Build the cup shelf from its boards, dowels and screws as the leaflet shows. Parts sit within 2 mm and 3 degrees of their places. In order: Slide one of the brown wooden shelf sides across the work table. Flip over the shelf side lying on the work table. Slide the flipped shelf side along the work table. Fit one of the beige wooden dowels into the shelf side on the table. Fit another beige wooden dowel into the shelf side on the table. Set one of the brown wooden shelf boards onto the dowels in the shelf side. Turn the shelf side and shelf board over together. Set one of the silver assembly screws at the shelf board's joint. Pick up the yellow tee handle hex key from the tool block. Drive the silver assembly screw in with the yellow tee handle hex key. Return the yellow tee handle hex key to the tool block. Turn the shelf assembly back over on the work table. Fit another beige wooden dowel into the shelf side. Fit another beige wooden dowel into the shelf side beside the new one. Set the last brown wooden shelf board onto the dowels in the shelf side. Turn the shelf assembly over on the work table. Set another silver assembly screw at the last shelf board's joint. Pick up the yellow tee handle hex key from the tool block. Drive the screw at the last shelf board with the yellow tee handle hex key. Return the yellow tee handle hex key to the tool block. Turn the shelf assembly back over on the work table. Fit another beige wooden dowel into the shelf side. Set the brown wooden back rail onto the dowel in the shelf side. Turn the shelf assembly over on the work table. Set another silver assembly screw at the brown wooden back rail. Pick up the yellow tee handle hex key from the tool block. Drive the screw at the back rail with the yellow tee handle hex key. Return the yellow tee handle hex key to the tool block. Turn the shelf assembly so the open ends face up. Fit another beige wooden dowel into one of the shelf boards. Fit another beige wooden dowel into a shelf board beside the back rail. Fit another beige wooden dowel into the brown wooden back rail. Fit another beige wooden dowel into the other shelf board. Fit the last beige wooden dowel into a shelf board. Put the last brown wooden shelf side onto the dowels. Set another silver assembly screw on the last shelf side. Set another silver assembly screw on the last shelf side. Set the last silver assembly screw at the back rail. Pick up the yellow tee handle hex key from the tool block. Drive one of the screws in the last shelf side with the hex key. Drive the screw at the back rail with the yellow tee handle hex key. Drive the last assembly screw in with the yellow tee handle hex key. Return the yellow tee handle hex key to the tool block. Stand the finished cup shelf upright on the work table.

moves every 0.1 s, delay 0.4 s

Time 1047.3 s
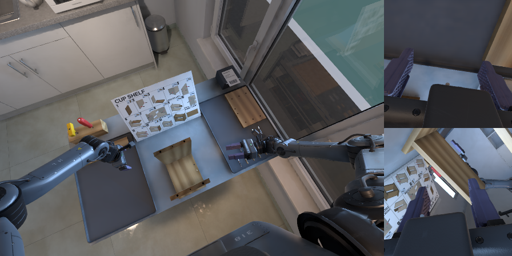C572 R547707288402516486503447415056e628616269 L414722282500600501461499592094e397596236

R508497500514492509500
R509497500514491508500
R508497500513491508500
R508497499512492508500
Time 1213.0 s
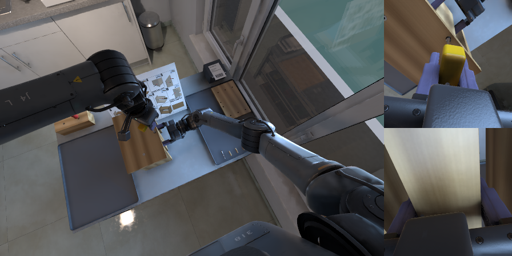C571 R451692302408500461461500592074e552631287 L460641302501600499589499454026e409545255

L499506501501541500500e506491501
L500506501502551500500
L501506500501556500500
L501506500501556500500e509488501
L501506500501554500500
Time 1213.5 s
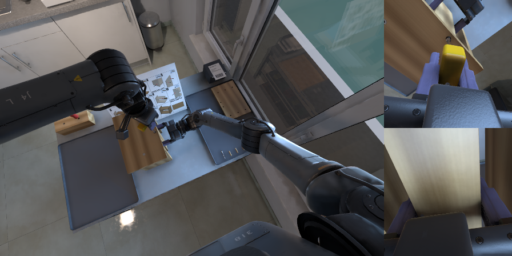C571 R451692303407500462462500593074e552631286 L460641302501600498582498443026e410545255

L501506500501542500500
L501506500501529500500
L501506500501523500500
L501506500501522500500
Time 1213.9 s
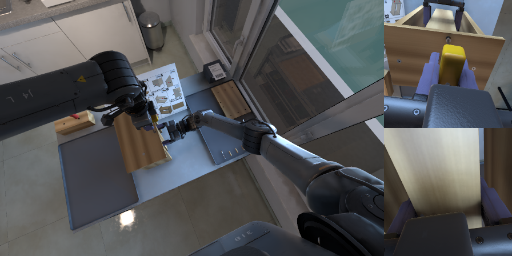C571 R451693303407500464464500593074e553632286 L459642303500600498521498402026e413539255

L501506500501521500500
L501506500501524499500e505495500
L501506500501537499500
L502506500501550500500
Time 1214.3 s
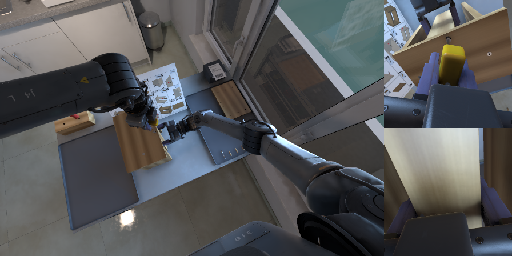C571 R450693303406500465465500594074e553632286 L460642303500600498476498403026e415537255

L502506500501555500500
L502506499501556499500e506495501
L502506499501557499500e502499501
L502506499501557499500e501502502
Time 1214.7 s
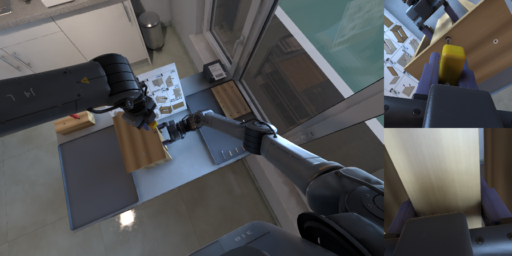C571 R450693303406500465465500594074e554632286 L460642303500600498443499418026e417533255

L502506499501557499500e502501501
L502506498500557499500e501502501
L503506498500557499500e500504502
L502506498500557499500e500502502
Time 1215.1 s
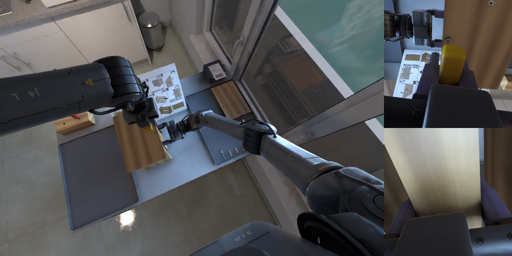C571 R450693303406500465465500594074e553632286 L460642303500600499401499484026e420530255

L502506498500557499500e499503501
L502506497500557499500
L502506497500557499500e500502501
L502506497500557499500e498503501
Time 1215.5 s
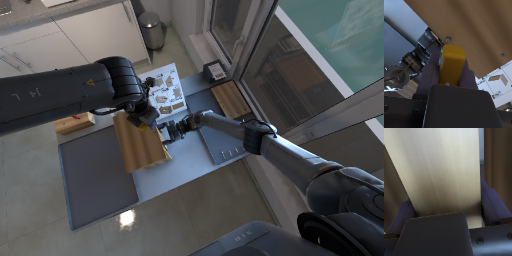C571 R450693303406500465465500594074e554632286 L460642303499600499420500560026e420530255

L501506498500557499500e498503501
L501506498499553499500
L501506498499534499500
L501506498500515500500
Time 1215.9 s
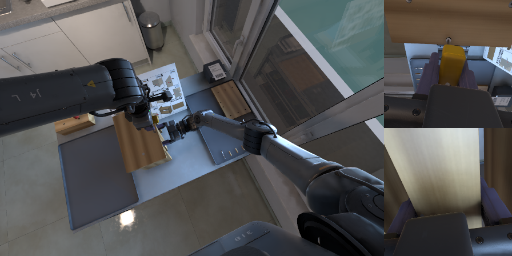C571 R450693303406500465465500594074e554632286 L461642302499600500488500599026e421530255

hold
hold
L501502499500502499500
L501499498500499499500
